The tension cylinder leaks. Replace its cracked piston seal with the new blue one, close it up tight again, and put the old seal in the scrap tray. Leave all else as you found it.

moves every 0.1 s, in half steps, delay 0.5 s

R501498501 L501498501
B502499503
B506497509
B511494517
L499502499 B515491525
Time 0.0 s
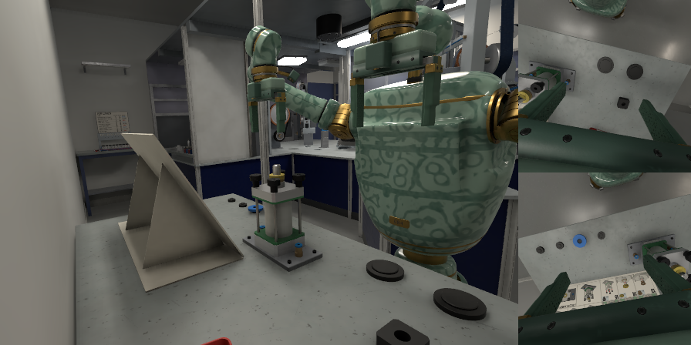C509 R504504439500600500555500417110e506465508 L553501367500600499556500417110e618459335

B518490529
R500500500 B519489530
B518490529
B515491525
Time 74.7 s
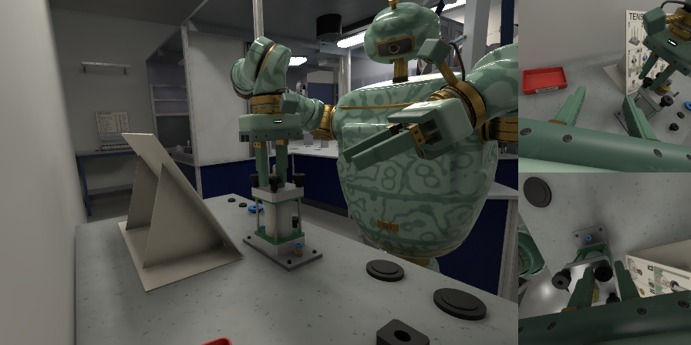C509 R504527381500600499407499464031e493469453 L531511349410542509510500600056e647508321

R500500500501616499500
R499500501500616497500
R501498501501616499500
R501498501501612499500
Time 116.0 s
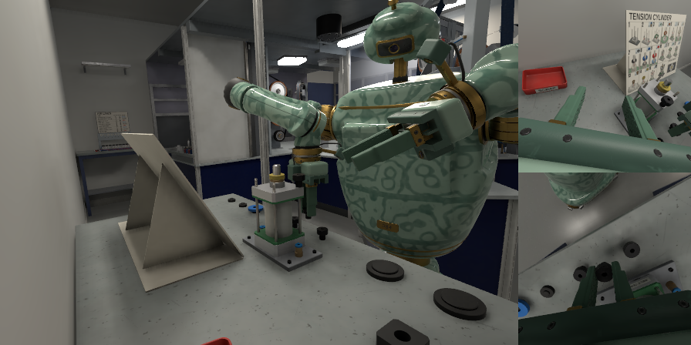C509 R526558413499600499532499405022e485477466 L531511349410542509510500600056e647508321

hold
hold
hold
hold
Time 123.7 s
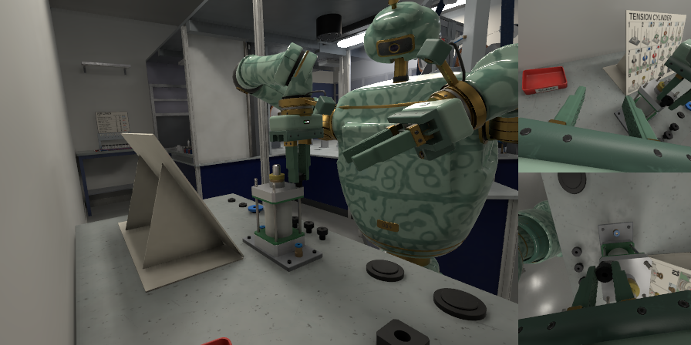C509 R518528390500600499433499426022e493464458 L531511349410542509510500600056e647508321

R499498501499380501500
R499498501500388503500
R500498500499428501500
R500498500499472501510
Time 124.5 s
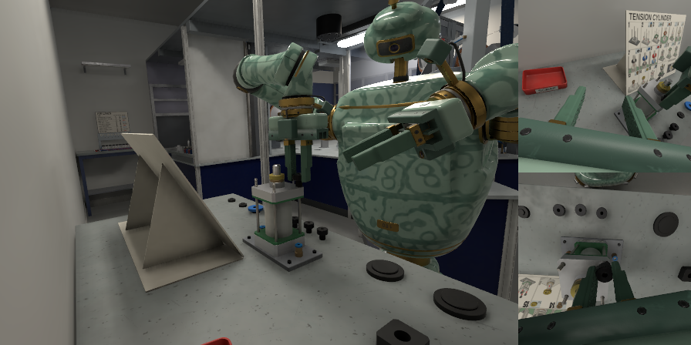C509 R518527390500600499583500444022e494464458 L531511349410542509510500600056e647508321

R500498500500550500500
R500498500499596499500
R501500501500618497500e503496500
R500500503500622497500
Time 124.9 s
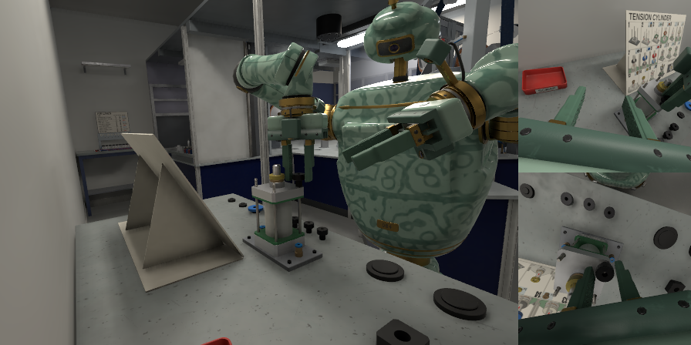C509 R518528390499600498589500455031e494464458 L531511349410542509510500600056e647508321

R501498501500624497500
R500498500499626499500
R500500500499624499500
R501500501500622497500
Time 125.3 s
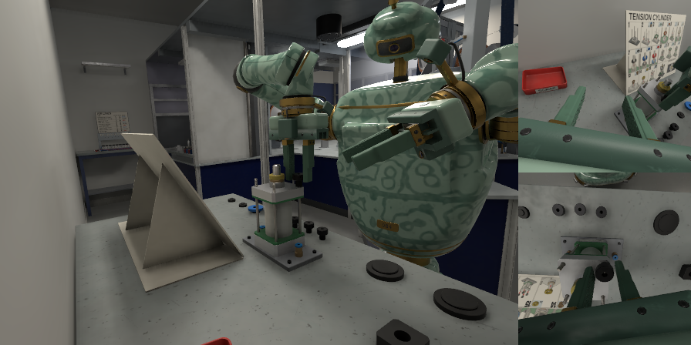C509 R518527390499600498569499427031e494464458 L531511349410542509510500600056e647508321

R501498501500624497500
R501498501501624499500
R501498501501624499500
R501500501499622499500
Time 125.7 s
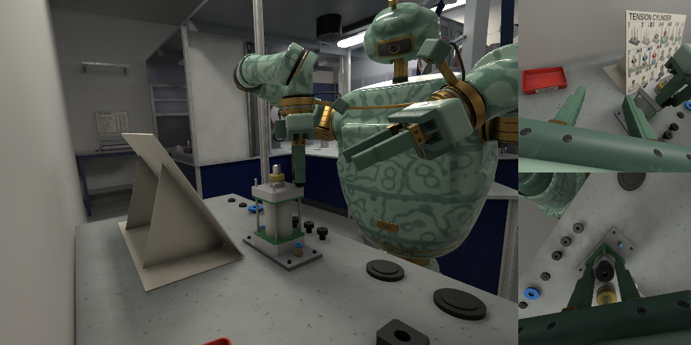C509 R518527390499600498487498401031e494463458 L531511349410542509510500600056e647508321

R500500500499624499500
R500500500499624499500
R500498500501624499500
R501498501501624499500
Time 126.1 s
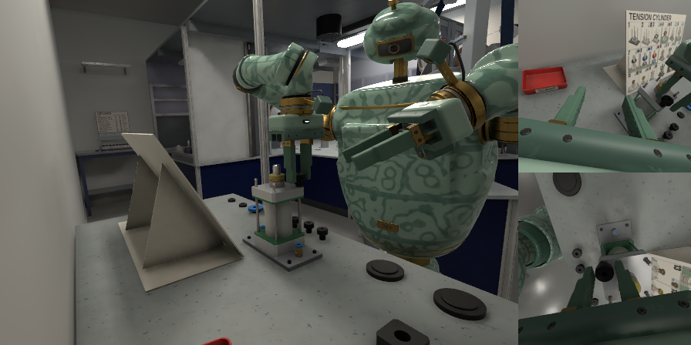C509 R517527390500600499415499448031e494464458 L531511349410542509510500600056e647508321

R501498501500624497500
R501500501499622499500
R501500501499624499500e501498499
R501500501501622499500
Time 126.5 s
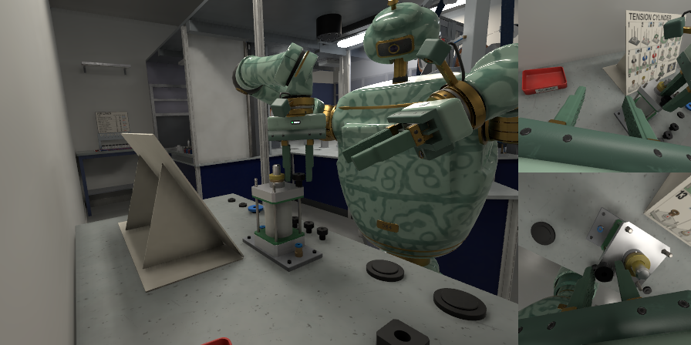C509 R517527390499600498406500533031e493465458 L531511349410542509510500600056e647508321

R501498501500624497500
R500500500500624497500
R500498500500624497500
R501498501501618499500
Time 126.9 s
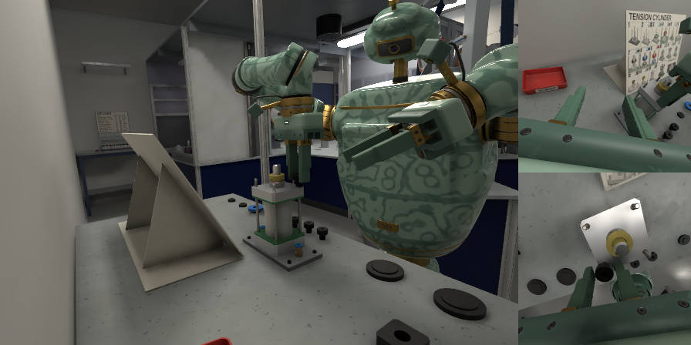C509 R517527390499600498477502597031e493465458 L531511349410542509510500600056e647508321

R501498501500600500500
R501500501500574500469
R501500501499542499500
hold
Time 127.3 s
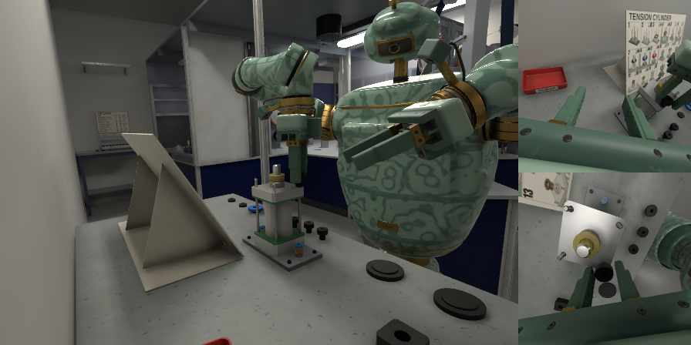C509 R517528390500600498562502579031e492466458 L531511349410542509510500600056e647508321

hold
hold
hold
R501500501500452500500
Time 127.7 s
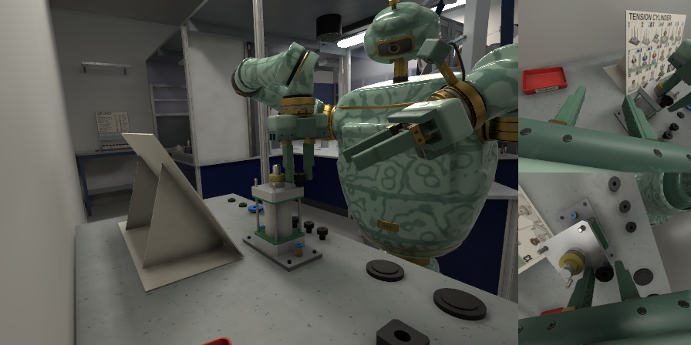C509 R518527390499600499595502530029e492467457 L531511349410542509510500600056e647508321

R501500501501404501500
R501500501501380501500
R501500501500382503500
R501500501500380503500
R501500501498378504500
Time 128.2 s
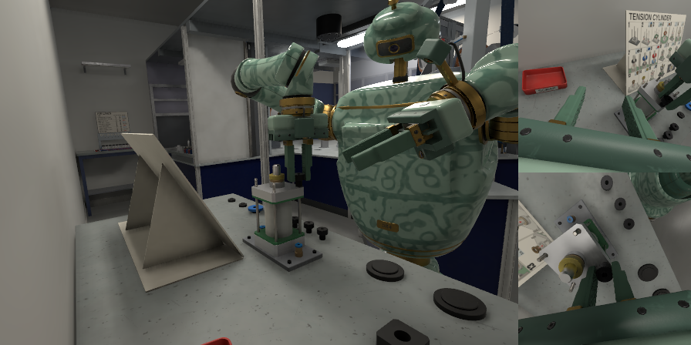C509 R518527390499600498597501526022e492467458 L531511349410542509510500600056e647508321

R501500501498380504500
R501500501498380504500
R501500501499380501500
R501500501499378501500
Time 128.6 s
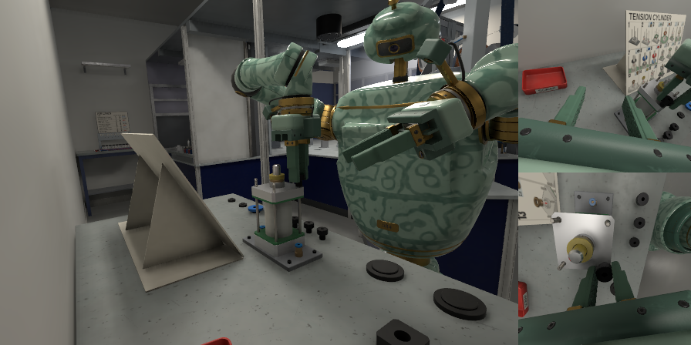C509 R517527390500600499555501583022e492466458 L531511349410542509510500600056e647508321

R501500501499378501500
R501500501499380501500e506490500
R501500501497380503500
R500500503497380503500
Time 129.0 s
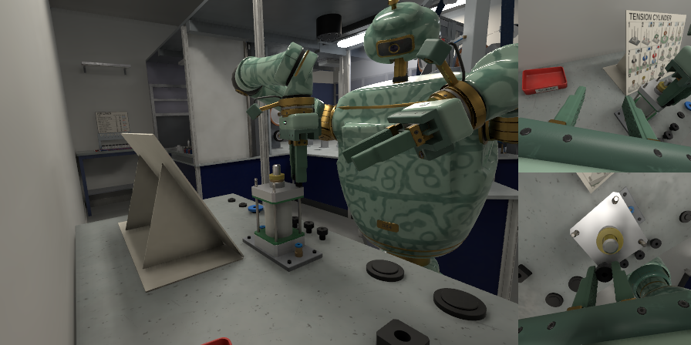C509 R517527390500600499462501592022e493465457 L531511349410542509510500600056e647508321

R500500503500380503500
R500500503500382503500
R500500503500380503500
R500500503500380503500
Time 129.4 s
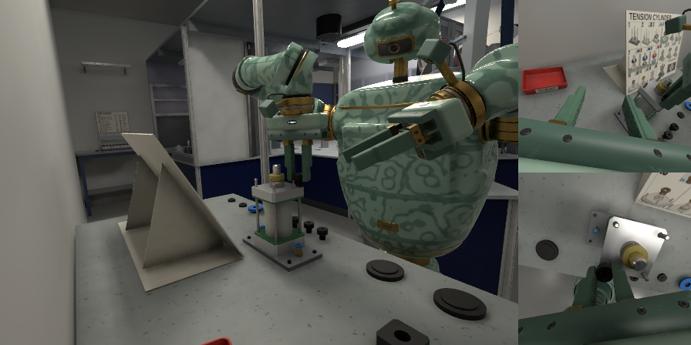C509 R518527390500600499405500531022e494464458 L531511349410542509510500600056e647508321

R500500503498380504500
R500500503498380504500
R500500503498380504500
R500500503500380503500
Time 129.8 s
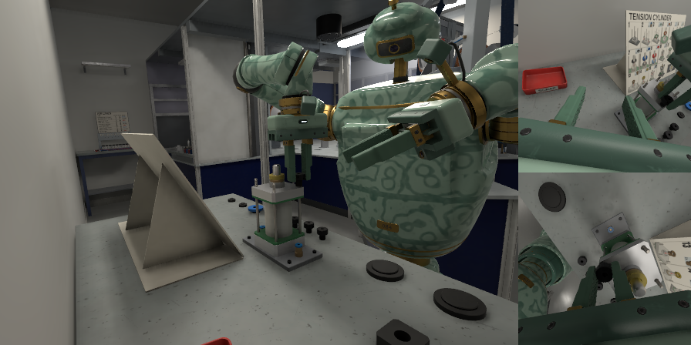C509 R518527390500600499415499447022e494464458 L531511349410542509510500600056e647508321

R500500503500378503500
R500500503500382503500
R500500503498380504500
R499500501499388501500
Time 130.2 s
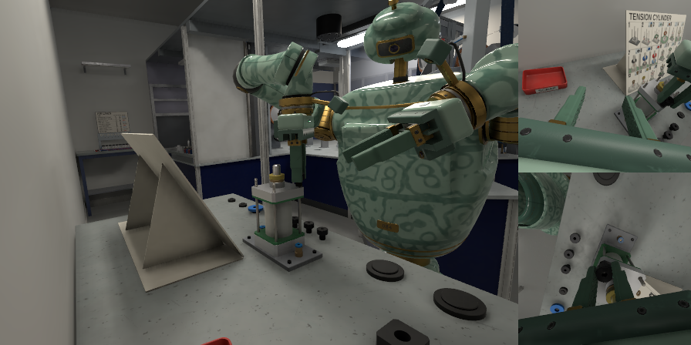C509 R518527390500600499484499401022e494464458 L531511349410542509510500600056e647508321

R501500501499428501500
R501500501499470501510
R501500501500494500509
R500498500500508500500
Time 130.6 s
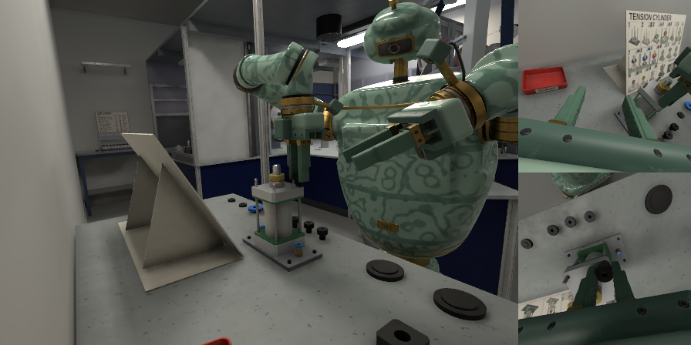C509 R518527390500600499565499424022e494464458 L531511349410542509510500600056e647508321

R500498500500552500500
R500498500500596500500e501496501
R501498501500620497500
R501498501499626499500
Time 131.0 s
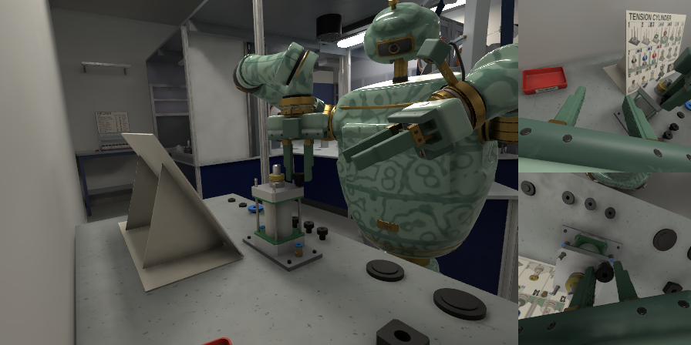C509 R518527390499600498591500459032e494464458 L531511349410542509510500600056e647508321

R500500503499626499500
R500500500500624497500
R500498500500624497500
R500498500499624499500e504494499
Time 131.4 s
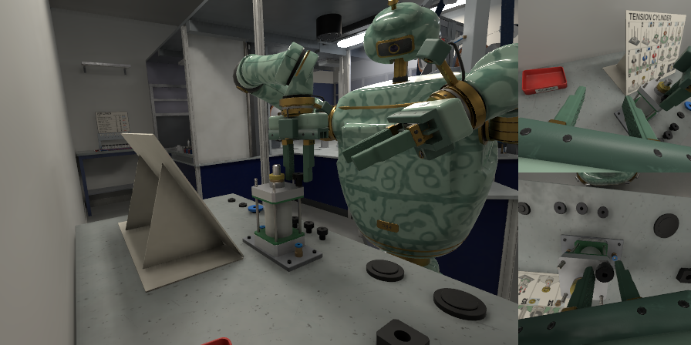C509 R518527390499600499572500431031e494464458 L531511349410542509510500600056e647508321

R501500501499622499500
R501500501500624497500
R501498501500624497500
R500498500501626499500
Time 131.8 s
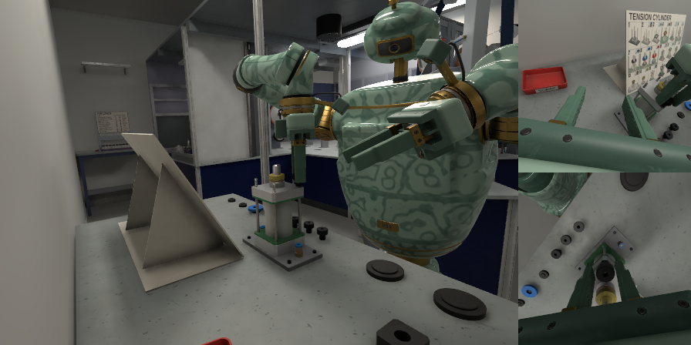C509 R517527390500600499479499402031e493464458 L531511349410542509510500600056e647508321

R501500501500624500500
R501500501499624499500
R501498501499624499500
R500498500500624497500
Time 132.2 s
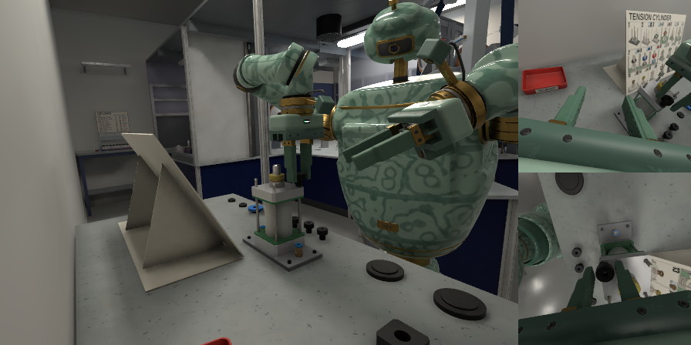C509 R518527390500600498411499455031e494464458 L531511349410542509510500600056e647508321

R500498500500626497500
R500500500501624499500
R501500501501624499500
R501500501500624497500
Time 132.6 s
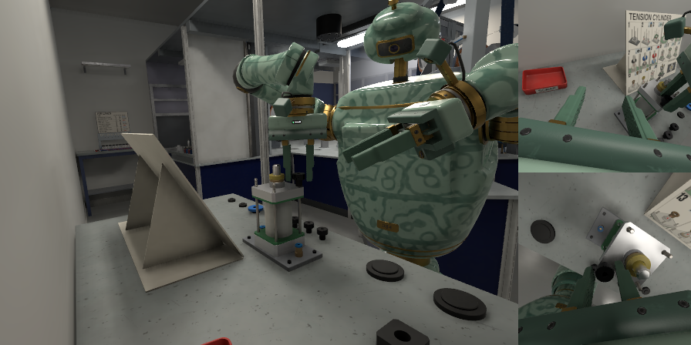C509 R518527390499600498409500541031e493464458 L531511349410542509510500600056e647508321

R501500501499624499500
R501500501500624500500
R501498501501624499500
R500498500500620497500e500500500
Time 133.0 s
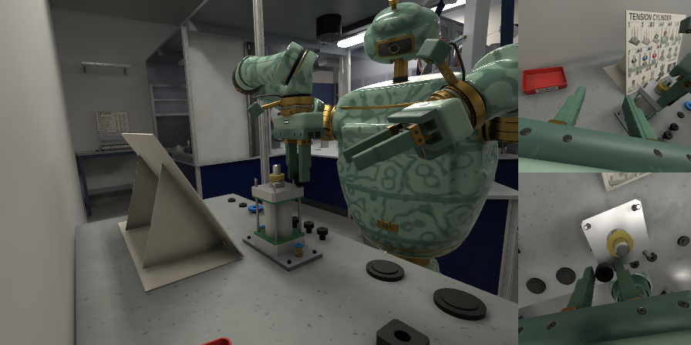C509 R517527390499600498466501594031e493465458 L531511349410542509510500600056e647508321

R500498500500600497500
R501498501499576499469
R501498501500540500500
R501500501500514500500
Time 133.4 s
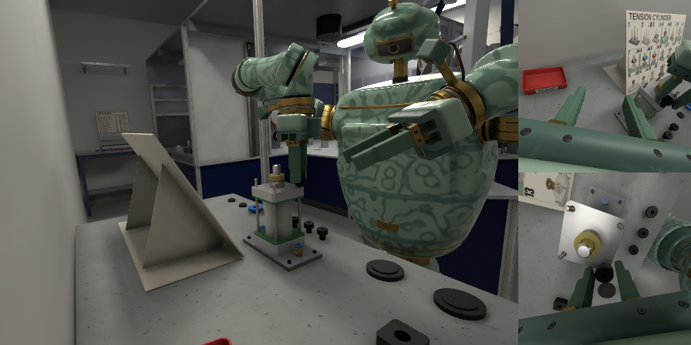C509 R518527390499600499561502579031e492466457 L531511349410542509510500600056e647508321

R501500501500502500500
hold
hold
R501500501500452500500
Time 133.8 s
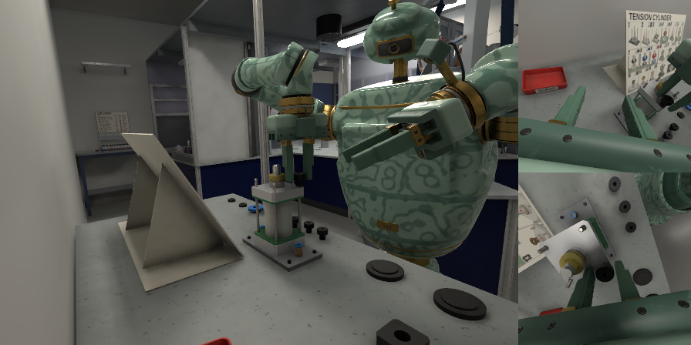C509 R518527390499600498597501526023e492466458 L531511349410542509510500600056e647508321

R501500501501404501500
R501500501500382503500
R501500501500380503500
R501500501500380503500
R501500501498380504500
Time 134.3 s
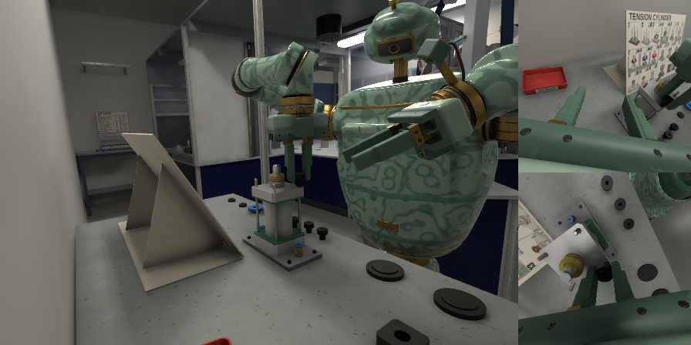C509 R518527390499600498596501526022e492466458 L531511349410542509510500600056e647508321

R501500501498378504500
R501500501497380503500
R501500501499382501500
R501500501499380501500
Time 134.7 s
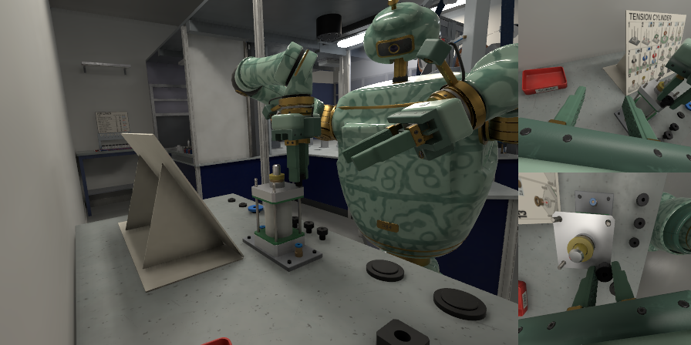C509 R518527390500600499545501589022e493466457 L531511349410542509510500600056e647508321

R501500501499380501500
R501500501497380503500
R501500501497380503500
R501500501500382503500
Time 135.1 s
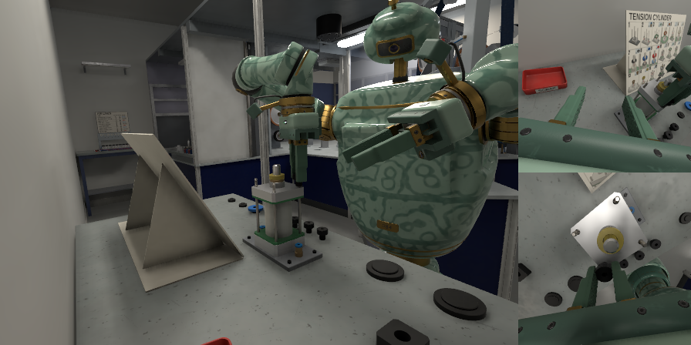C509 R518527390500600499461501592022e493465457 L531511349410542509510500600056e647508321

R500500503500382503500e506490500
R500500503500378503500
R500500503500380503500
R500500503500380503500
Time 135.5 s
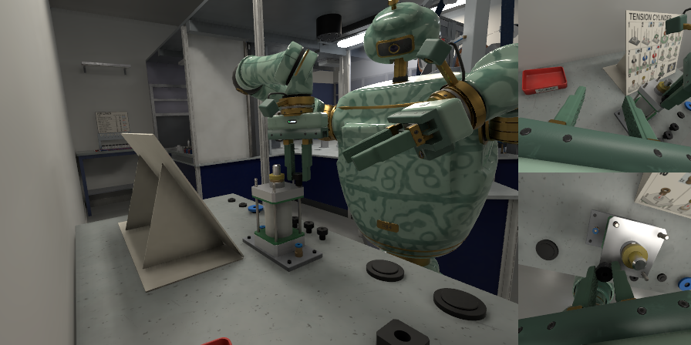C509 R518527390499600498404500530022e493465458 L531511349410542509510500600056e647508321

R501500501498382504500
R501500501498382504500
R500500503498380504500
R500500503500378503500
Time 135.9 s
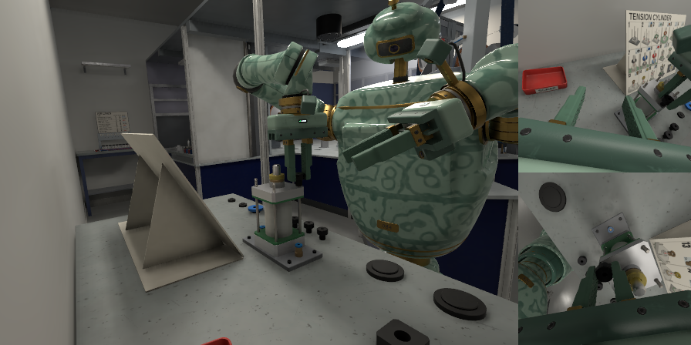C509 R518527390500600498410499456022e494464458 L531511349410542509510500600056e647508321

R500500503500380503500
R501500501500380503500
R501500501498380504500
R501500501499386501500
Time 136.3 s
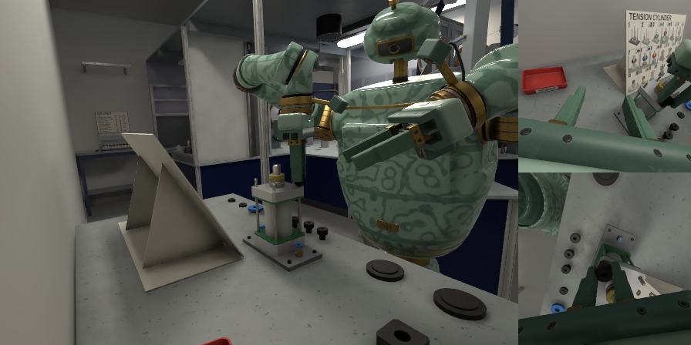C509 R518527390500600499485499401022e494464458 L531511349410542509510500600056e647508321

R500500503499426501500
R500500503500472500510
R501500501500496500509
R500498500500510500500
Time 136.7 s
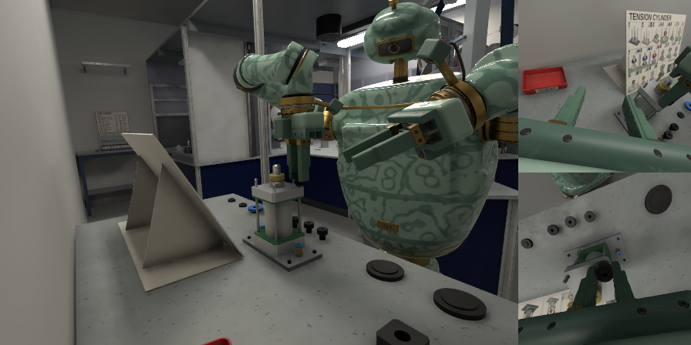C509 R518527390500600499557499418022e494463458 L531511349410542509510500600056e647508321

R500498500500550500500
R500498500500596500500
R501500501499620499500e501496501
R501500501499624499500
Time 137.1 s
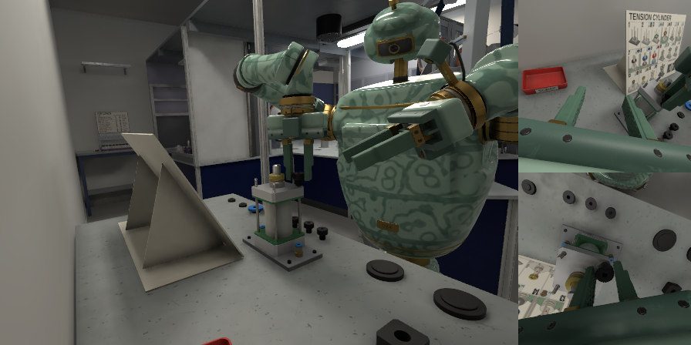C509 R518527390500600499591500459031e494464458 L531511349410542509510500600056e647508321

R501498501500624497500
R500498500500626497500
R500498500500626497500
R501500501499624499500
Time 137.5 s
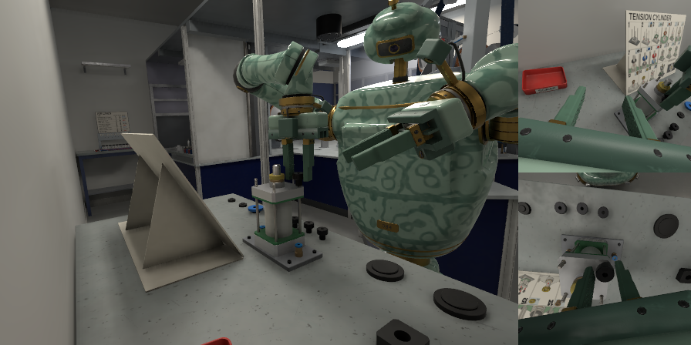C509 R518527390499600499564500423031e494463458 L531511349410542509510500600056e647508321

R501500501499624499500
R501500501500624497500
R500498500500626497500
R500498500501626499500
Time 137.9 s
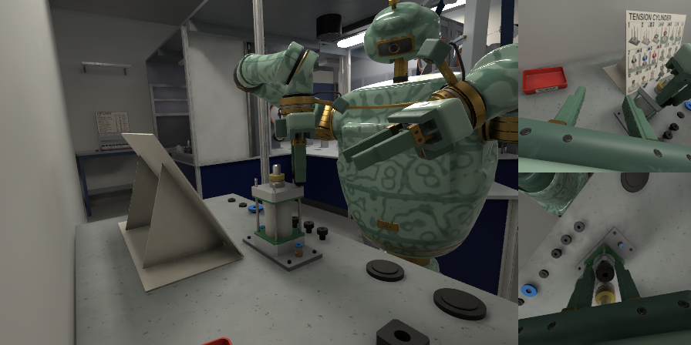C509 R518527390500600499491499400031e494463458 L531511349410542509510500600056e647508321

R501498501500624500500
R501500501500624500500
R501500501499626499500e500498503
R500500500500626497500
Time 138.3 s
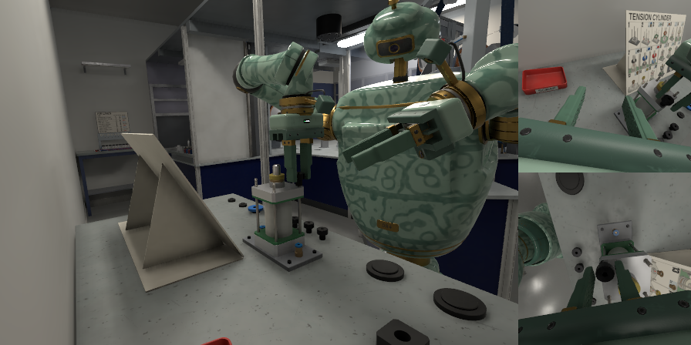C509 R518527390500600498417499444031e493464458 L531511349410542509510500600056e647508321

R500498500500622497500
R501498501500622497500
R501498501500624497500
R501500501501626499500
